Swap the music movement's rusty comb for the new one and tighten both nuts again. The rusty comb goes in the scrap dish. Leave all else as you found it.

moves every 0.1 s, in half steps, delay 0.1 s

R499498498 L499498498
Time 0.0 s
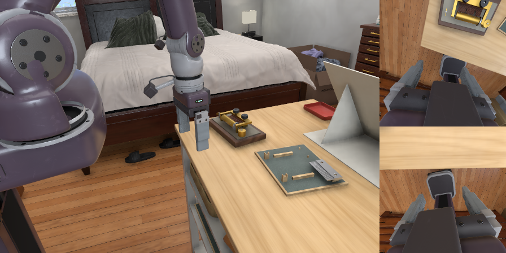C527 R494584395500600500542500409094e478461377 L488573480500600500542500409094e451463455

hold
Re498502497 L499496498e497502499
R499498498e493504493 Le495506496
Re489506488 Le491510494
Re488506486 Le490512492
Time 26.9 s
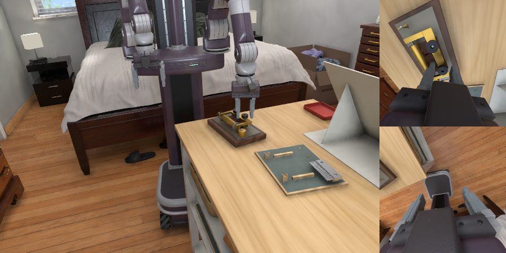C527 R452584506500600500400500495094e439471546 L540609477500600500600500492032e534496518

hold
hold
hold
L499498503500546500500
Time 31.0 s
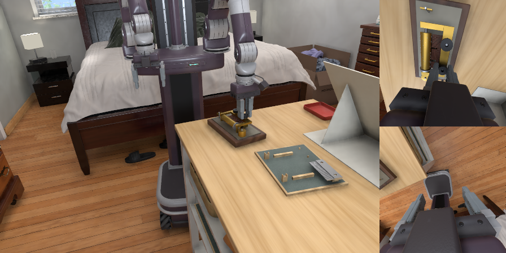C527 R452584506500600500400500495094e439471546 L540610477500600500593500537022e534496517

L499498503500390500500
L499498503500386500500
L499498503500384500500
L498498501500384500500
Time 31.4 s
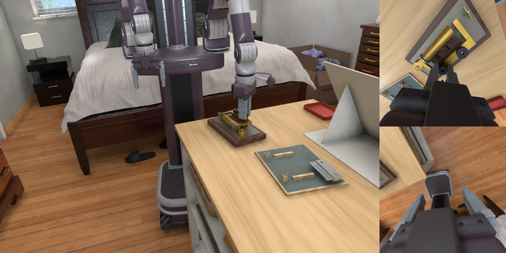C527 R452584506500600500400500495094e439471546 L540610477500600500545500589022e534496517

L499498503500384500500
L499498503500386500500
L499498503500384500500
L499498503500384500500
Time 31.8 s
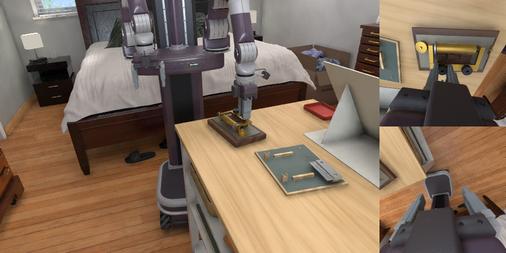C527 R452584506500600500400500495094e439471546 L540610477500600500465500594022e534496517

L499498503500384500500
L499498503500384500500
L499498503500384500500
L499498503500386500500
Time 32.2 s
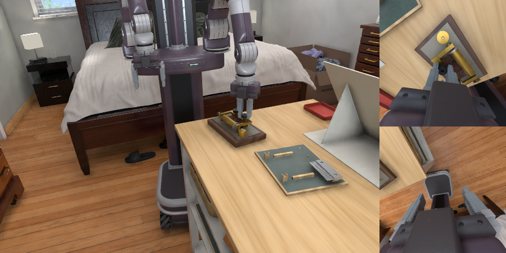C527 R452584506500600500400500495094e439471546 L540609476500600500404500526022e534496517

L498498504500384500500
L498498504500384500500
L498498504500384500500
L498498504500386500500
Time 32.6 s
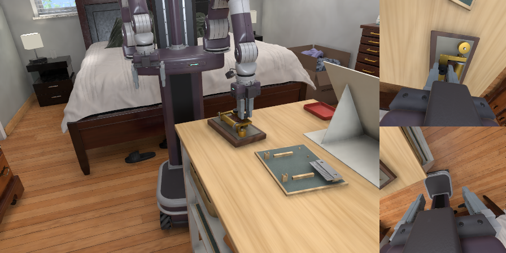C527 R452584506500600500400500495094e439471546 L541609476500600500411500455022e534496517

L498498504500384500500
L498498504500384500500
L498498504500384500500
L498496504500384500500
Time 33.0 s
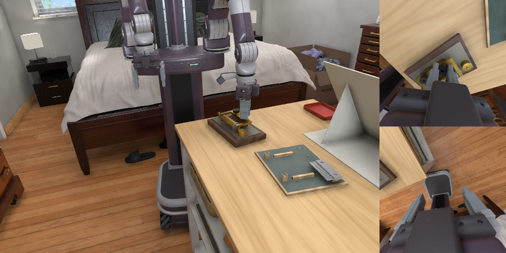C527 R452584506500600500400500495094e439471546 L541609477500600500473500404022e534496518

L497496502500384500500
L497496502500386500500
L497496502500386500500
L496496501500384500500
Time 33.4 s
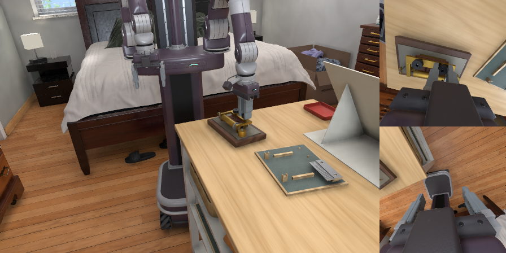C527 R452584506500600500400500495094e439471546 L541609477500600500561500421022e534496518

L496496501500384500500
L497496499500392500514
L497496499500430500510
hold
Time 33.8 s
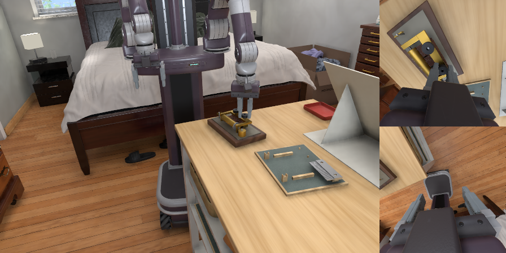C527 R452584506500600500400500495094e439471546 L540609477500600501598500481028e534496518

hold
hold
hold
L499498503499546498500
L499498503499592498500
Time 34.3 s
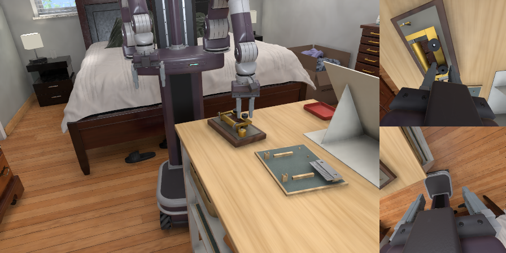C527 R452584506500600500400500495094e439471546 L540609477500600501600500492032e534496518

L499498503500614500500
L500498500501616502500
L500500500500616500500
L499500503498616501500
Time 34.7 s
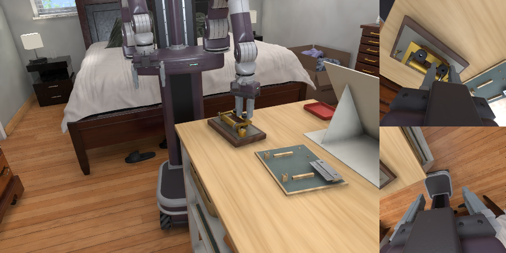C527 R452584506500600500400500495094e439471546 L540609477500600500569500428032e534496518

L498498504500616500500
L499496503500614500500
L498498501500616500500
L501500502500616500500
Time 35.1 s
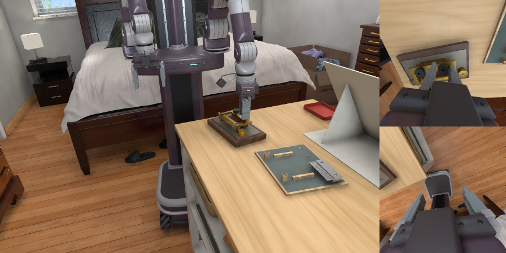C527 R452584506500600500400500495094e439471546 L540609477500600500483500402032e534496518

L501498502500616500500
L499498503500614500500
L498498501500614500500
L498498501500616500500
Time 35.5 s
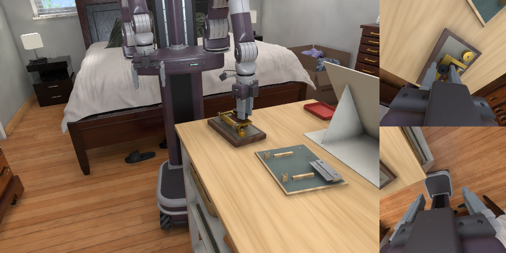C527 R452584506500600500400500495094e439471546 L540609477500600500415500447032e534496518

L501498502500616500500
L501498502500616500500
L498498501500614500500
L498498501500616500500
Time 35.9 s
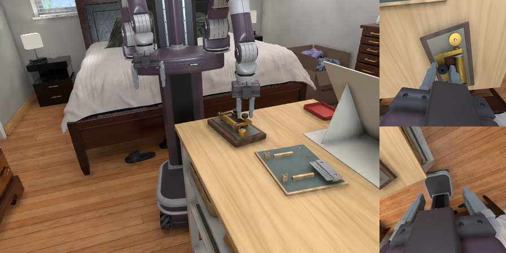C527 R452584506500600500400500495094e439471546 L540609477500600500401500517032e534496518

L499500503500616500500
L501500502499616498500
L501498502499614498500
L499496503500614500500
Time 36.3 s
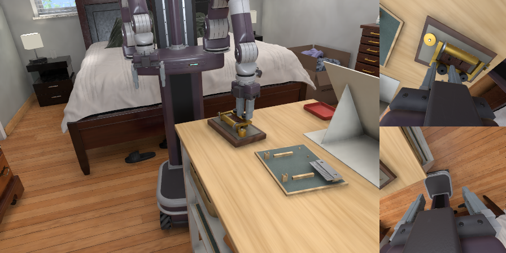C527 R452584506500600500400500495094e439471546 L540610477500600500447500585032e534496518

L499498503500616500500
L500498500500616500500
L498498501500616500500
L499498503500616500500
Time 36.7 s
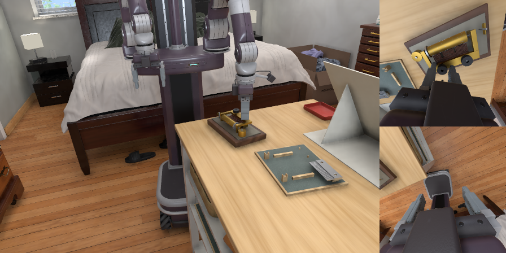C527 R452584506500600500400500495094e439471546 L541609477500600500536500593032e534496518

L499498503500616500500
L499498503498608501500
L499500503498568501500
L501500502500526500500
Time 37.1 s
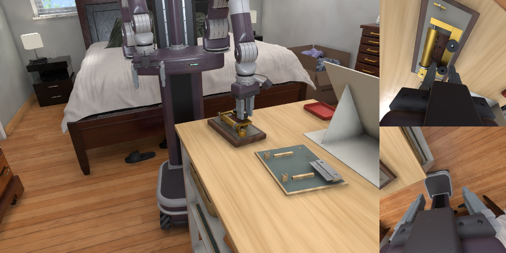C527 R452584506500600500400500495094e439471546 L540609477500600500592500540032e534496518

hold
L498498501500500500480
hold
hold
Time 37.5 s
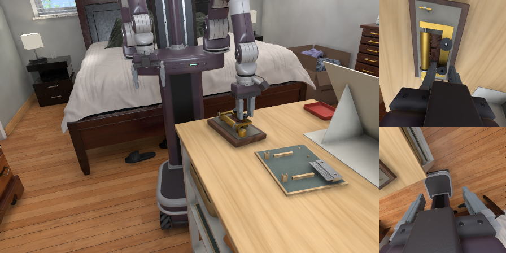C527 R452584506500600500400500495094e439471546 L540610477500600500593500536023e534496518

hold
L499498503500492500500
L499498503500454500500
L499498503500410500500
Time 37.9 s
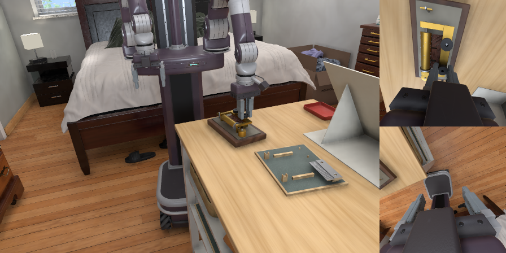C527 R452584506500600500400500495094e439471546 L540610477500600500593500537023e534496518

L499498503500388500500
L499498503500386500500
L499498503500384500500
L499498503500384500500
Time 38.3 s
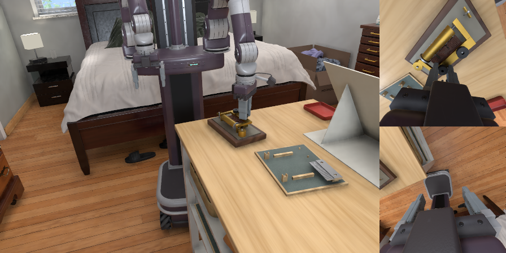C527 R452584506500600500400500495094e439471546 L540610477500600500536500593023e534496518

L499496503500384500500
L499496503500386500500
L499496503500384500500
L499496503500384500500
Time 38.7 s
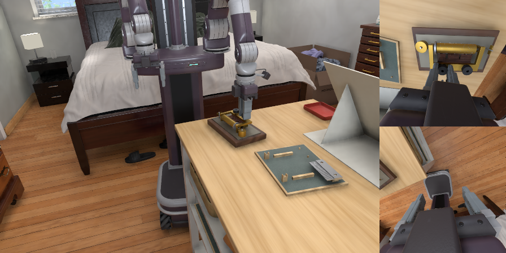C527 R452584506500600500400500495094e439471546 L540610477500600500465500593023e534496518

L499496503500384500500
L499496503500384500500
L499496503500384500500
L499496503500386500500
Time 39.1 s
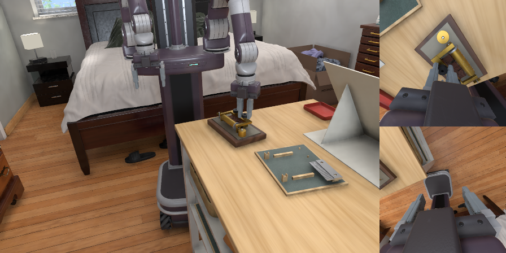C527 R452584506500600500400500495094e439471546 L540610477500600500407500536023e534496518

L499496503500386500500
L499496503500384500500
L499496503500384500500
L499496503500384500500
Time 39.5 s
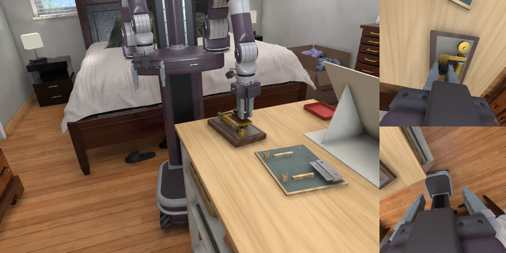C527 R452584506500600500400500495094e439471546 L541610477500600500410500456023e534496518

L499496503500384500500
L499496503500384500500
L499496503500384500500
L499496503500386500500
